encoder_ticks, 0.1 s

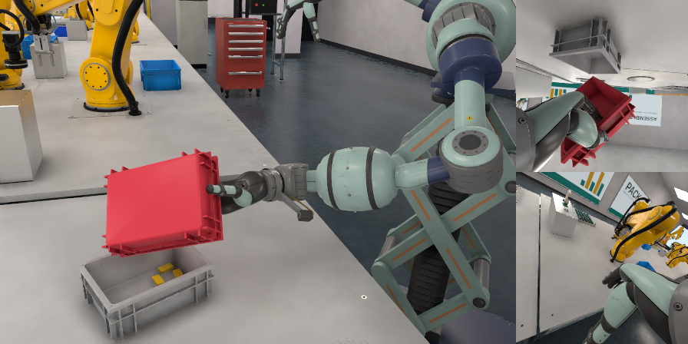R joints 112 7 -87 99 -106 93 -89, 496 89 419, 0 0 -100, 100 0 0, 96, tips 15 -12 123, 21 106 124, 4 106 125, -13 107 122. L joints -30 55 15 96 -50 -60 -28, 358 763 233, 3 83 56, -78 -33 54, 0, tips 15 -41 124, 20 -54 124, 2 -50 125, -12 -47 119. Torso joints 380. Camera -2 1288 549, 42 -82 -40, -88 -47 3
3317,2130,1056,3176,844,3110,1036,96,15,-12,123,21,106,124,4,106,125,-13,107,122,1705,2671,2219,3142,1475,1362,1727,0,15,-41,124,20,-54,124,2,-50,125,-12,-47,119,380

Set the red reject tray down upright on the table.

3317,2131,1057,3177,844,3110,1037,96,15,-12,123,21,106,124,4,106,125,-13,107,122,1668,2675,2284,3204,1582,1368,1682,0,12,-74,105,20,-34,114,5,-38,118,-11,-42,116,380
